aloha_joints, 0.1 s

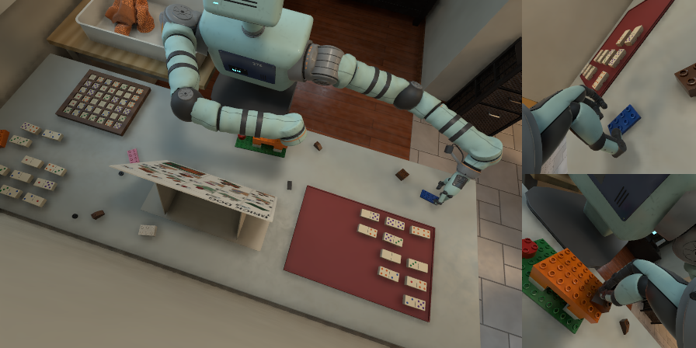R joints 115 1 -75 78 160 -103 -55, 281 178 831, 0 1 -100, -100 -9 0, 0, tips 12 37 104, 18 42 105, 4 40 102. L joints -13 73 49 49 135 -93 -42, 306 755 770, 5 -1 -100, -98 20 -5, 27, tips 13 -12 91, 13 -67 92, 5 -37 62. Torso joints 103. Base. Camera 777 199 1597, -39 -6 -92, -30 95 6
[-0.231, 1.270, 0.848, 0.863, 2.355, -1.627, -0.740, 0.34, 0.013, -0.012, 0.091, 0.013, -0.067, 0.092, 0.005, -0.037, 0.062, 2.011, 0.023, -1.306, 1.366, 2.790, -1.791, -0.961, 0.00, 0.012, 0.037, 0.104, 0.018, 0.042, 0.105, 0.004, 0.040, 0.102, 0.103, 0.000, 0.000, 0.000]

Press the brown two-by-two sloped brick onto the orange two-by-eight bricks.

[-0.225, 1.273, 0.844, 0.855, 2.356, -1.630, -0.741, 0.34, 0.013, -0.012, 0.091, 0.013, -0.067, 0.092, 0.005, -0.037, 0.062, 2.000, 0.014, -1.316, 1.352, 2.781, -1.793, -0.968, 0.01, 0.015, 0.050, 0.099, 0.017, 0.033, 0.102, 0.004, 0.040, 0.103, 0.103, 0.000, 0.000, 0.000]
